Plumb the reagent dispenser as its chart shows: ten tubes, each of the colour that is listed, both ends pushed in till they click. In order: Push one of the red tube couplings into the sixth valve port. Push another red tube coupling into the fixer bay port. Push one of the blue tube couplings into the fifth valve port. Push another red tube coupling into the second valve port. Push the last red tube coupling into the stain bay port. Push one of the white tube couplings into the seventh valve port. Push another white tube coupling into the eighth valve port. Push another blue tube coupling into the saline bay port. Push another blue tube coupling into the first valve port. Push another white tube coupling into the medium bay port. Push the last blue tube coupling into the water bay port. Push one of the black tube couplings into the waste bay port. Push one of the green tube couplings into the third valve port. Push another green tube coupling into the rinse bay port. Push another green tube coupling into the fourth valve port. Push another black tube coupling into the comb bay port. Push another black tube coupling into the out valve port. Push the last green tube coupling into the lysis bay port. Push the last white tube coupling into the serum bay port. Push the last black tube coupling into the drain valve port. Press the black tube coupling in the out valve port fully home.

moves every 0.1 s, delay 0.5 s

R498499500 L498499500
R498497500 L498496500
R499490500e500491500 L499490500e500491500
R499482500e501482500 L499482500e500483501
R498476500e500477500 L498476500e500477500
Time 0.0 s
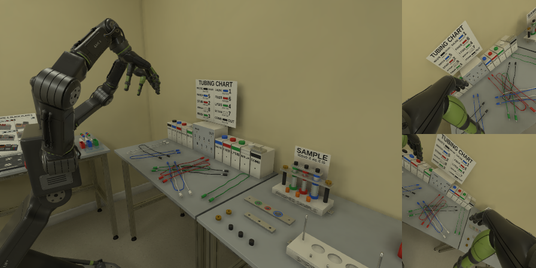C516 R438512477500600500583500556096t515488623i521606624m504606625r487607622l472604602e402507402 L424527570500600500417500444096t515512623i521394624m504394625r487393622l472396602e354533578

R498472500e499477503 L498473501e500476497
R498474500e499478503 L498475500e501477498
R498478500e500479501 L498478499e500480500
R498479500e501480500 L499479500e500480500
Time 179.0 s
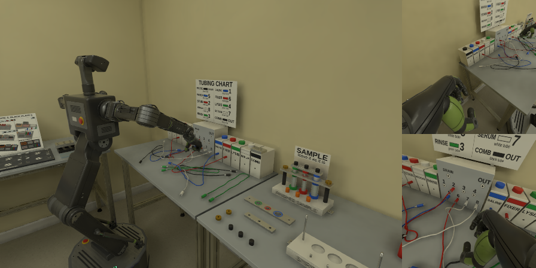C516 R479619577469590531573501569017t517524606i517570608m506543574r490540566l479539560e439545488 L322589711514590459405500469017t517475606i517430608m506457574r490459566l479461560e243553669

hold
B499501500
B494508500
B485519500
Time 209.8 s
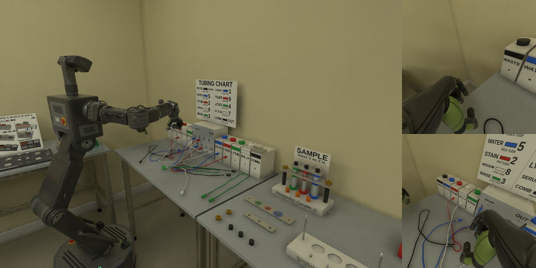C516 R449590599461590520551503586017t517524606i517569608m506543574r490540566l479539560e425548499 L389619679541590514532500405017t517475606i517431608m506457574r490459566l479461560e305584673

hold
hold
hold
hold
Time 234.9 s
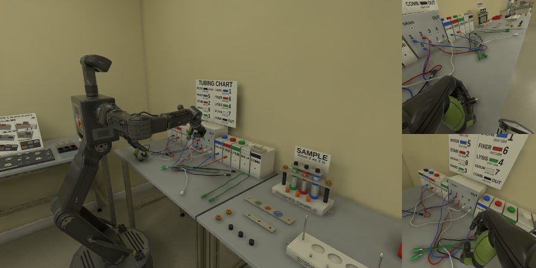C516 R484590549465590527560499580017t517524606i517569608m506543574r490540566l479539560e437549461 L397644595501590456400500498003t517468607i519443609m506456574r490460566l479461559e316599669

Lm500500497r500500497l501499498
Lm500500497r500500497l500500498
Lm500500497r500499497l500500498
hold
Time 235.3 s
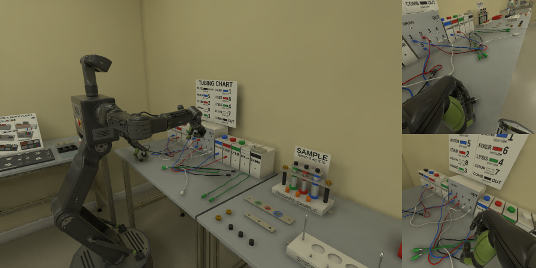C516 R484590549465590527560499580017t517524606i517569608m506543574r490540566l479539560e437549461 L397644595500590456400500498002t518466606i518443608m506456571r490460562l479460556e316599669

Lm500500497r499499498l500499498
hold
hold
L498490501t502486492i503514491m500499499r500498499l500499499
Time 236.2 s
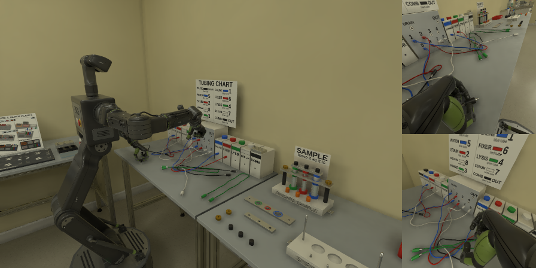C516 R484590549465590527560500580017t517524606i517569608m506543574r490540566l479539560e437549461 L397643595501590456400500498002t518466606i518443608m506456564r490458557l478459551e316599669

L501483533499478504500
L502488534499477504500
L502491534499477503500
R499499500 L500492534499477503500
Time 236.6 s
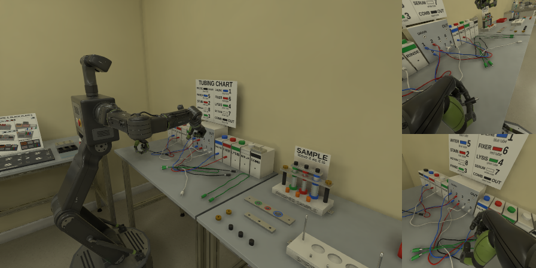C516 R484589549465590527560499580017t517524606i517569608m506543574r490540566l479539560e437549461 L398628603504590456401499488002t518466606i518443608m506455563r490457556l478458551e315591674

L500494534498477503500
L501496534498477503500e497495502
L502498535498477503500e499496502
L502498535498477502500e500498500
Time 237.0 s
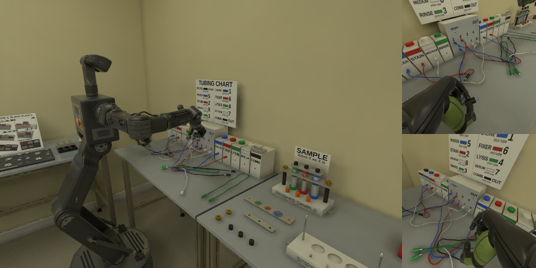C516 R484590549465590527560499580017t517524606i517569608m506543574r490540566l479539560e437549461 L399623618514590458411493456002t518466606i518443609m506455563r490457556l478458551e310588676

L502501535497476502500
L502502534497477502500
L502502534497477502500t501484491i504517489
L502501535497477502500
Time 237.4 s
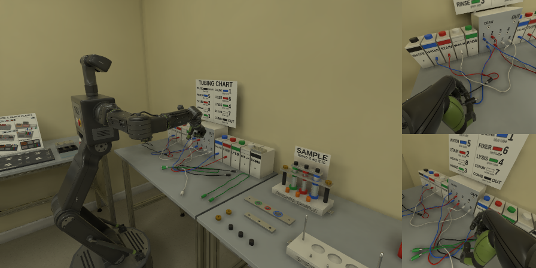C516 R484590549465590527560499580017t517524606i517569608m506543574r490540566l479539560e437549461 L401621633524589461431488428002t518466606i518443609m506455563r490457556l478458551e308586677

L503501535497477501500
L503502535497477500500e507500501
L503502535497477500500
L503501535497477501500
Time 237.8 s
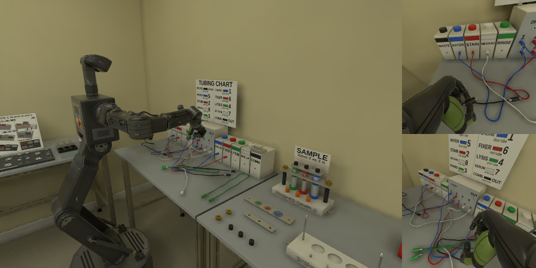C516 R484590549465590527560499580017t517524606i517569608m506543574r490540566l479539560e437549461 L403622649534588467461482410002t518466606i518443609m506455563r490457556l478458551e308587676

L504502535497477500500
L504503535497477499500
L505503535497477499500
L506504536497477499500
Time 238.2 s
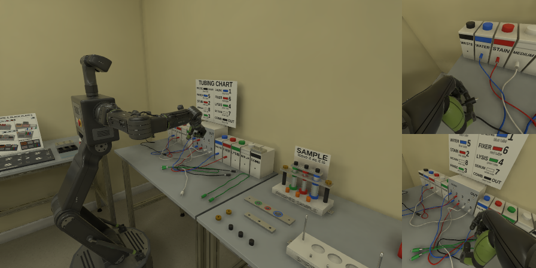C516 R484590549465590527560500580017t517524606i517569608m506543574r490540566l479539560e437549461 L405623664543587476494477403002t518466606i518444609m506455563r490457556l478458551e311587677

L507506537497477499500
L509507537497478498500e521501498
L512508536498482498500
L514510534499487499500
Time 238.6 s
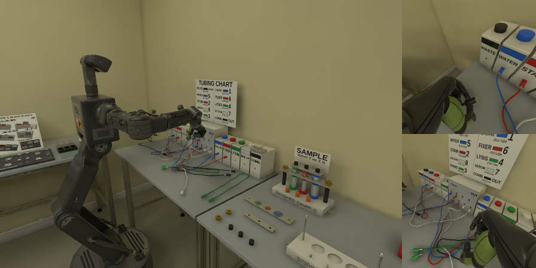C516 R484590549465590527560499580017t517524606i517569608m506543574r490540566l479539560e437549461 L407624680550586488527471408002t518466606i518444609m506455563r490457556l478458551e316589676

L513510526
L509507516500498500500
L504503507
hold
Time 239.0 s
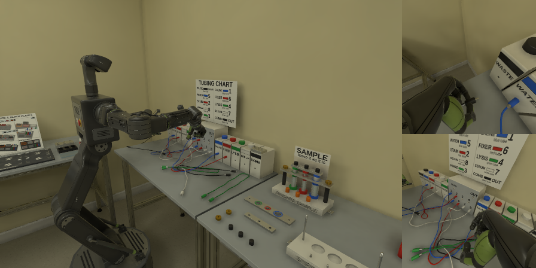C516 R484590549465590527560499580017t517524606i517569608m506543574r490540566l479539560e437549461 L412628697553585500554466423002t518466606i518444609m506455563r490457556l478458551e325590675

L499499500
hold
hold
hold
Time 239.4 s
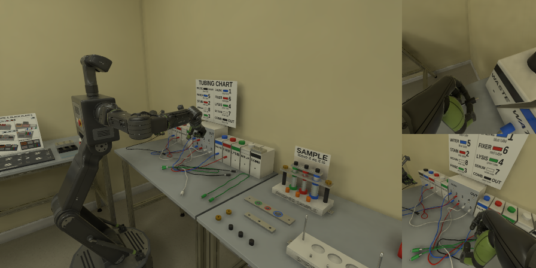C516 R484590549465590527560500580017t517524606i517569608m506543574r490540566l479539560e437549461 L417631705553585503558466426002t518466606i518444609m506455563r490457556l478458551e331590673

hold
L500499499
hold
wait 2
L503500505499500501500
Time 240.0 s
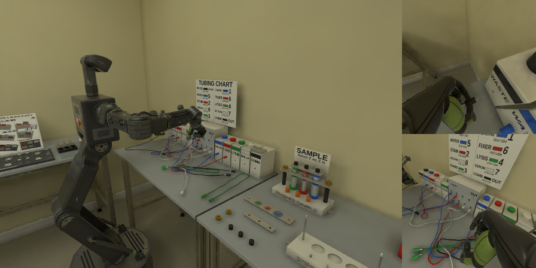C516 R484590549465590527560500580017t517524606i517569608m506543574r490540566l479539560e437549461 L417631705553585503558466426002t518466606i518444609m506455563r490457556l478458551e331590673

L509501511498500502500
L512502512498500502500
L511502511498500502500
L509501509
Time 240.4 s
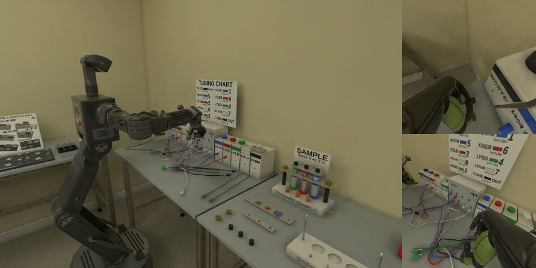C516 R484590549465590527560499580017t517524606i517569608m506543574r490540566l479539560e437549461 L417631705553585503558466426002t518466606i518444609m506455563r490457556l478458551e331591673

L507499507
L505498505
L503498504
L502499503
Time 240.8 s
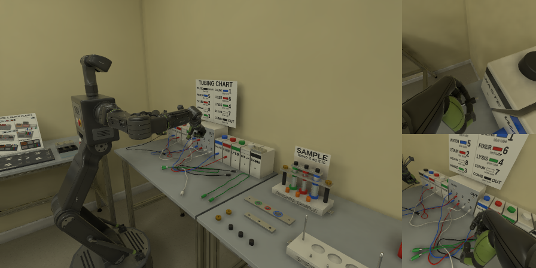C516 R484590549465590527560500580017t517524606i517569608m506543574r490540566l479539560e437549461 L421632709551586500559466427002t518466606i518444609m506455563r490457556l478458551e338589672

L502499503
L503498503
L503498503t502484492i504517488
hold
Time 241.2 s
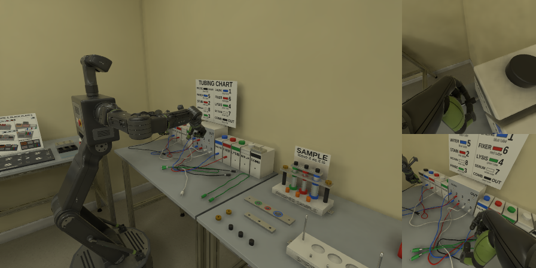C516 R484590549465590527560499580017t517524606i517569608m506543574r490540566l479539560e437549461 L425632711550587500559466427002t518466606i518444609m506455563r490457556l478458551e342588672

hold
hold
L502497501i504518487
L503496502
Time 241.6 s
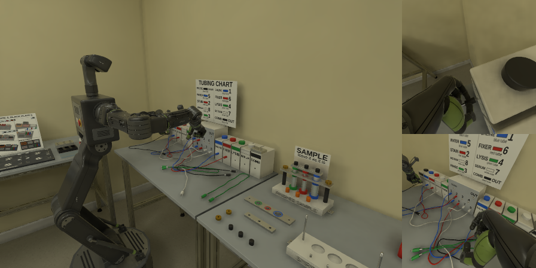C516 R484589549465590527560499580017t517524606i517569608m506543574r490540566l479539560e437549461 L425632712550587500560466427002t517466606i518443609m506455563r490457556l478458551e344587672

L504496503
L505497504
L506498503
L505499502
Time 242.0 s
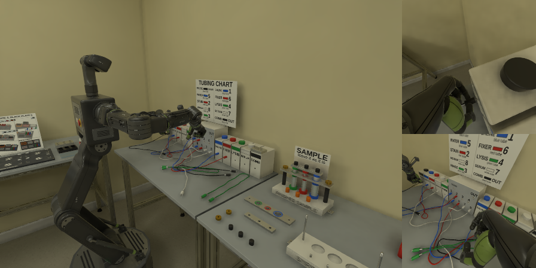C516 R484590549465590527560499580017t517524606i517569608m506543574r490540566l479539560e437549461 L426632713550587500560466427002t517466606i518443609m506455563r490457556l478458551e344587671

hold
hold
L501499500
L500499498
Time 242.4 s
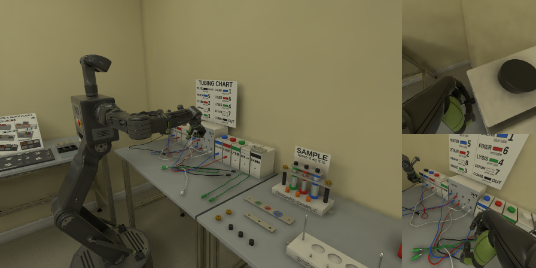C516 R484589549465590527560499580017t517524606i517569608m506543574r490540566l479539560e437549461 L427632714550587500560466428002t516466606i518443609m506455563r490457556l478458551e345586671

L498499497
L497498497e497498502
L497498497e498497502
hold
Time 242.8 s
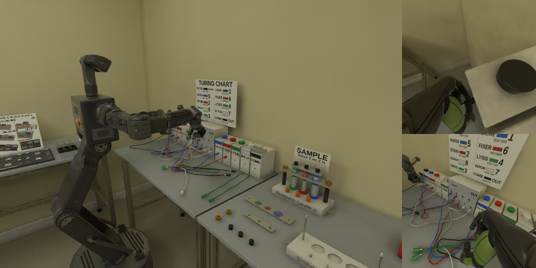C516 R484590549465590527560499580017t517524606i517569608m506543574r490540566l479539560e437549461 L427632714550587500560466427002t516466606i519443609m506455563r490457556l478458551e345587671

hold
hold
R493504504500499500500 L499498499t502488494i503514491
R486512508500496500500 L501499500t500496498i501505497
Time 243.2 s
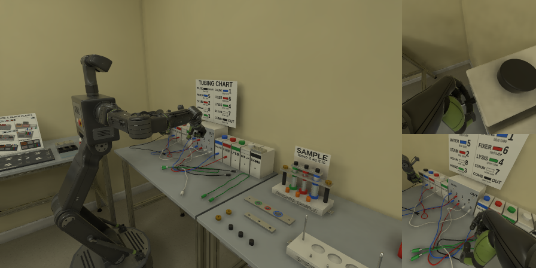C516 R485590550465590527560500580017t517524606i517569608m506543574r490540566l479539560e437548461 L427632713550587500560466427002t518466607i519443609m506455563r490457556l478458551e344586672

R477521512500492500500 Lt500501500i500499500
R470528515500489500500 Lt500503500i500497500
R468532518500486500500 Lt500505500i500495500
R468533519500486500500 L498498500t499512500i499487499m500501505r500501502l501502502
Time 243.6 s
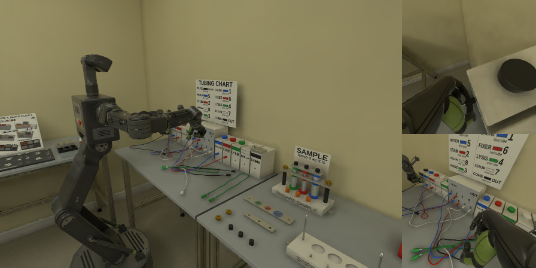C516 R484590550465590527559500581017t517524606i517569608m506543574r490540566l479539560e437548461 L426632713550587500560466427002t518466607i518444609m506455563r490457556l478458551e344586672

R467532519500486500500 L493491501t499507500i498487498m500501506r500502506l500501503
R466531519500486499500 L486482501i499493499m500500506r500501504l501502506
R466532519500487499500 L477469499500501500500i499500500m500500506r500501503l500501503
R467534518500488500500 L469461497500503501500m500501505r500500502
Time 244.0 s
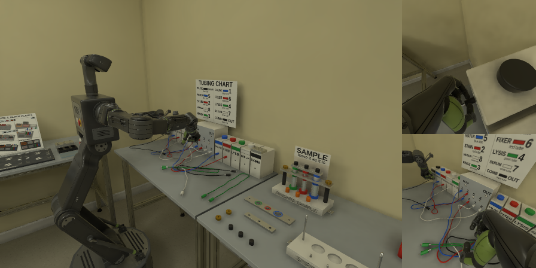C516 R472602556461590520546500589017t517524606i517569608m506543574r490540566l479539560e439550463 L427632713550586500559466427007t518469606i518440609m506455563r490457556l478458551e345586672

R470535515500489500500 L467463495502509501500i500502500m500501504l500500502
R474534511500492500500 L469470494503516501500m500500502r500500502
R482526507500496499500 L470476494503520502500r500500502e460488511
R489517503 L472479493503522502500r500500502l500500502e460486509
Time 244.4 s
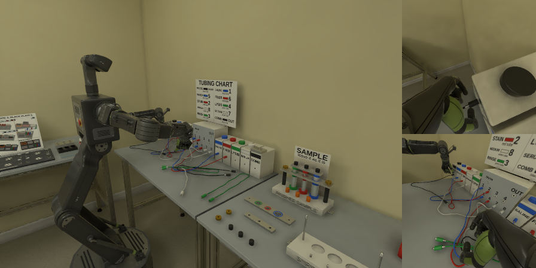C516 R458617564458590512526500596017t517524606i517569608m506543574r490540566l479539560e444555468 L422625713550587500559466427019t517476607i517429608m506456570r490459561l479460556e339585674

R494508501 L473481492503522501500r500500502e461487506
L474483492504522500500e462487503
L476485492504522500500r500501501e463486501
L477487492504521500500
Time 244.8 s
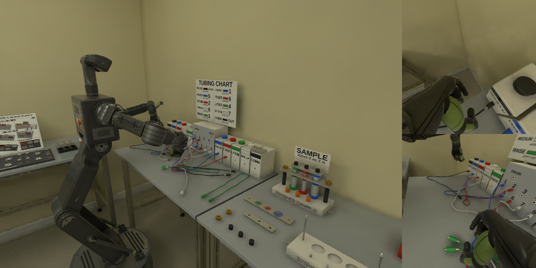C516 R448631569456590506514500599017t517524606i517569608m506543574r490540566l479539560e448561474 L409611711548588494544470415017t517476607i517431608m506456574r490459563l478460558e323580680

L478488493504521499500
L479488493503522499500
L479487493503522499500
L479487493504522499500
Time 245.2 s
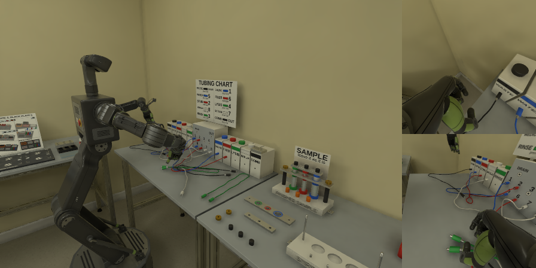C516 R446633569457590506514500599017t517524606i517569608m506543574r490540566l479539560e448562475 L397604707543589484514476404017t517476606i517431608m506456574r490459565l478461559e306574681

L480488493504522498500
L481489493503521498500
L481490494503521498500
L482490494503522497500
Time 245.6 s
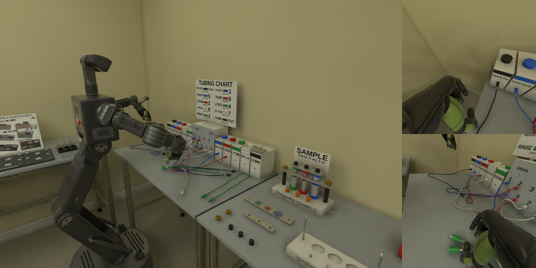C516 R446633569457590506514500599017t517524606i517569608m506543574r490540566l479539560e448562475 L388600704537590476482482403017t517476606i517431608m506456574r490460566l478461559e290567680

L483490495503522497500
L483491495502522497500
L485491495502522496500
L486491496502522496500
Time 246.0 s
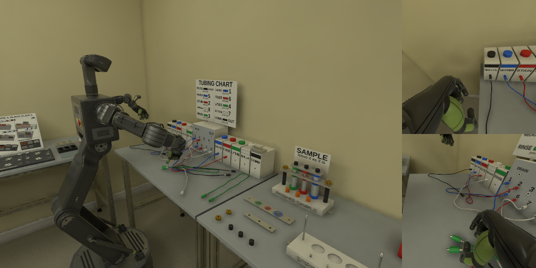C516 R446633569457590506514500599017t517524606i517569608m506543574r490540566l479539560e448562475 L380595701531590470451488414017t517476606i517431608m506456574r490460566l478461559e278557676

L488492496502522496500
L490494496502520496500
L494496497501515497500
L497497498500510498500
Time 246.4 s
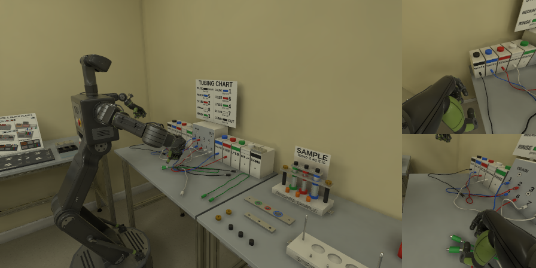C516 R446633569457590506514500599017t517524606i517569608m506543574r490540566l479539560e448562475 L373592699524590464425494434017t517476606i517431608m506456574r490460566l478461559e271548672

L499498498500505499500
hold
hold
hold
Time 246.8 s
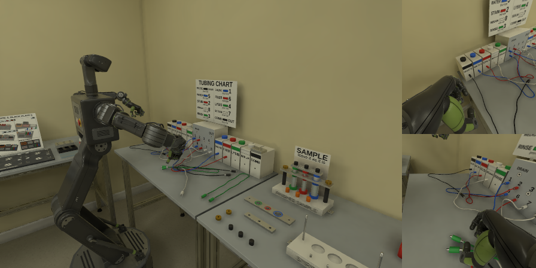C516 R446633569457590506514500599017t517524606i517569608m506543574r490540566l479539560e448562475 L368589697518590460409500458017t517476606i517431608m506456574r490460566l478461559e271547671

hold
R500499498
L500499498
R500500498
L499499498
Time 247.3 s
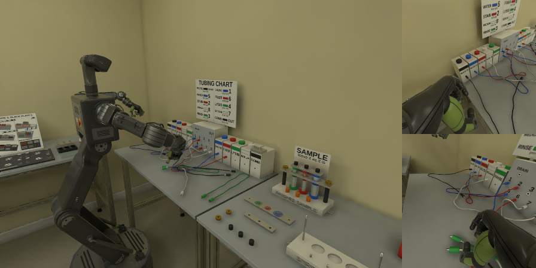C516 R446633569457590506514500599017t517524606i517569608m506543574r490540566l479539560e448562475 L368589697518590460408500461017t517476606i517431608m506456574r490460566l478461559e271548672

R500499499
R499500500t501504500i501496500
R496504503496500501500t501504499i501496499m500500499l500500499
R491510505493501502500t500504500i500497500m499500500l501500500
R490512506491501501500t500504498i500496498m500500499r500500499l500500499e509503514
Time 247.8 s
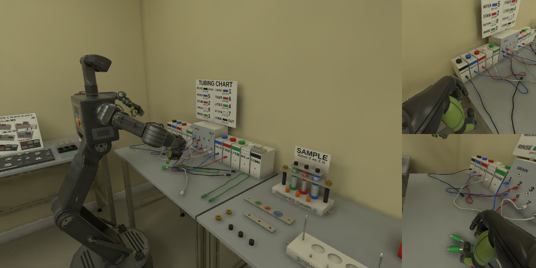C516 R446634569457590506514500599017t517524606i517569608m506543574r490540566l479539560e448562475 L369589697518590460408500461017t517476606i517431608m506456574r490460566l478461559e271547672

R490512506491501501500t500501500i500499500m500500501r500500501l500501500
R491513503t500501499i501496499m500500499r500500499l500500499
R491514499498500500500t500498501i500501501m500500501r500500501l500500501
R493511498t500499501
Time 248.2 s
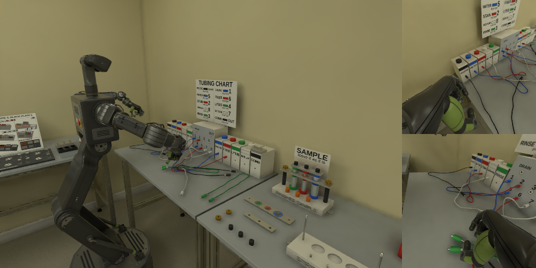C516 R445636570456590502515505599012t518528606i518566607m506543574r490540566l479539559e450564477 L368589697517590460408500461017t517476606i517431608m506456574r490460566l478461559e271547672

R496507498
R498503498l501500500
hold
R498501495
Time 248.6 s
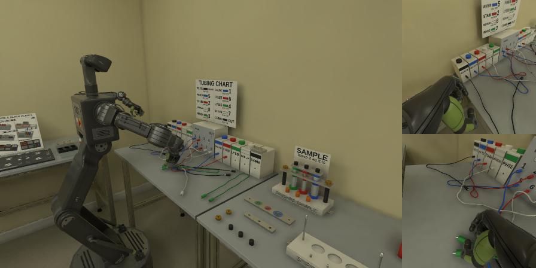C516 R441642572455589494516514598008t517530605i518563607m506543573r490540566l479539559e452566482 L368589697518590460408500461017t517476606i517431608m506456574r490460566l478461559e271547672

R498501492
R498501493t499499501
hold
Rt499498501
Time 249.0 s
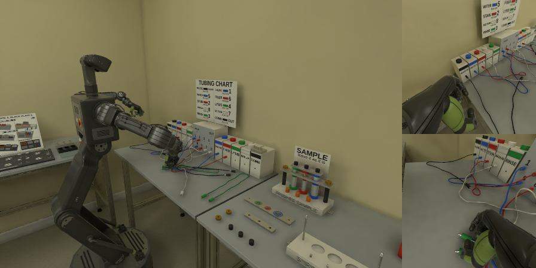C516 R440643571455589494516514598010t518529606i518565607m506543574r490540566l479539560e452566482 L368589697518590460408500461017t517476606i517431608m506456574r490460566l478461559e271547672

hold
hold
Rl500500499
hold
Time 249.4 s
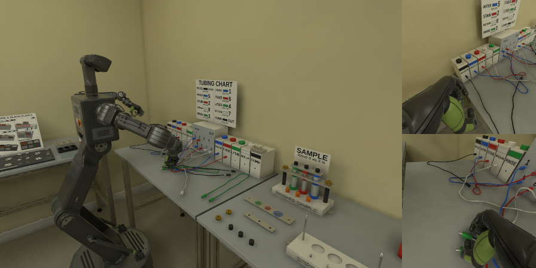C516 R440643570455589494516514598009t518530606i518565607m506543574r490540566l479539560e452566481 L368589697518590460408500461017t517476606i517431608m506456574r490460566l478461559e271547672

Rt499498502
Rt498498502
hold
Rt499503501i500496500
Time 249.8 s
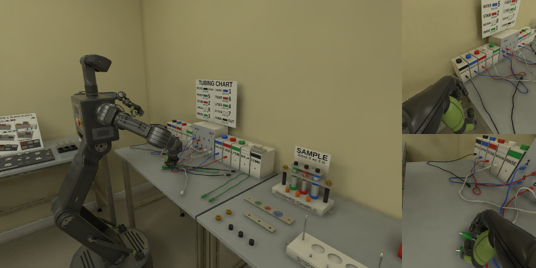C516 R440643570455589494516514598010t518529606i518565607m506543574r490540566l479539560e452566481 L368589697518590460408500461017t517476606i517431608m506456574r490460566l478461559e271547672

Rt500504500
Rt500504500i501495500
Ri500495500
Rt499502500i500495500
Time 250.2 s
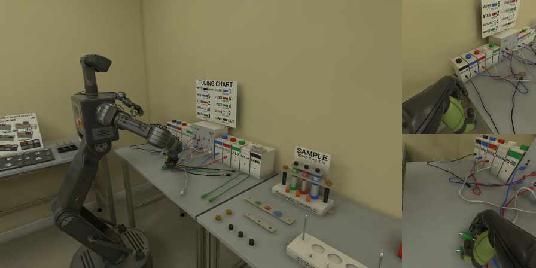C516 R440643570455589494516514598010t518529606i518565607m506543574r490540566l479539559e452566481 L368589697518590460408500461017t517476606i517431608m506456574r490460566l478461559e271547672

Rt499502500i500495500
Rt499499499i500498499
Rt499505498i501494497m500500498r500500498l500500499
R499501498t500510495i502490494m500500497r500500497l500500497
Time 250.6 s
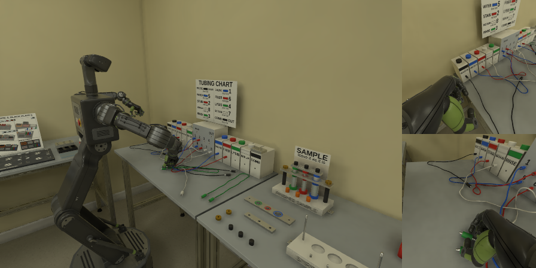C516 R440643570455589494516514598003t519533606i518560608m506543574r490540566l479539559e452566481 L368589697518590460408500461017t517476606i517431608m506456574r490460566l478461559e271547672

Rt500512495i502489494m500500497r500500497
Rm500500497r500500497l501501497
Rm500500497r500500497
Rm500500497r500500497l501501498
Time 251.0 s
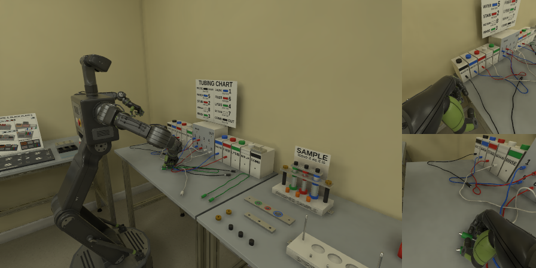C516 R440643570455589494516514598002t518533606i518557608m506543573r490540565l479539559e452566481 L368589697518590460408500461017t517476606i517431608m506456574r490460566l478461559e271547672

Ri502488494m500500497r500500497l500500498
R499500498
Rm500500497r500501497l500500498
hold
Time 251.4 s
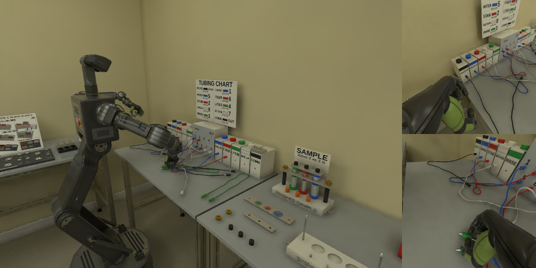C516 R440643570455589494516514598002t518533607i518557608m506543570r490540562l479540555e452566481 L368589697518590460408500461017t517476606i517431608m506456574r490460566l478461559e271547672

Rt501513493m500500497l500501498
Rm500501498r499501499
hold
hold
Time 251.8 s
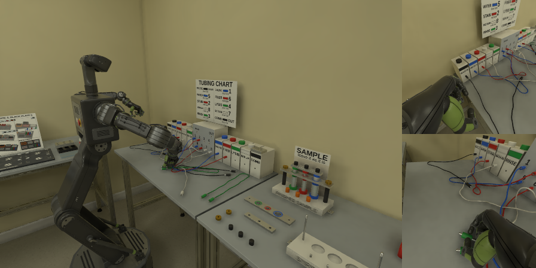C516 R440643570455589494516514598002t518533607i518557609m506543566r491540559l479540553e452566481 L368589697518590460408500461017t517476606i517431608m506456574r490460566l478461559e271547672

Rm500501499r500501499
hold
hold
hold
hold
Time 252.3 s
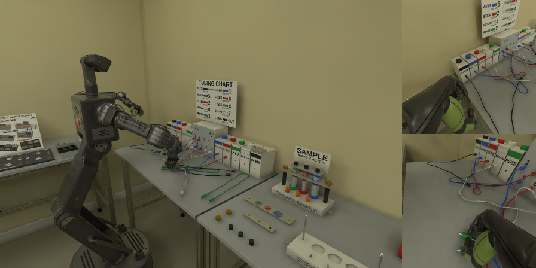C516 R439643570455589494516514598003t518533607i518557609m506545563r490542556l478541551e452566481 L368589697518590460408500461017t517476606i517431608m506456574r490460566l478461559e271547672

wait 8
R497501502
R495501505
R493501507
R493500508
R493500509
R493500508
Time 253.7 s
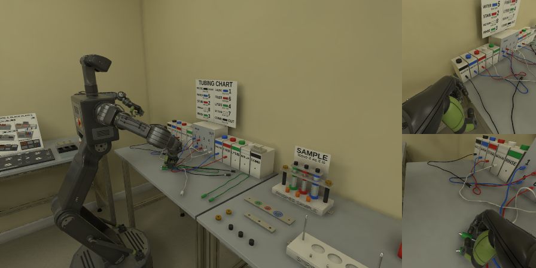C516 R439643570455589494516514598003t519533607i518557609m506545563r490542556l478541551e452566481 L368589697518590460408500461017t517476606i517431608m506456574r490460566l478461559e271547672

R495500504
hold
R499500500
hold
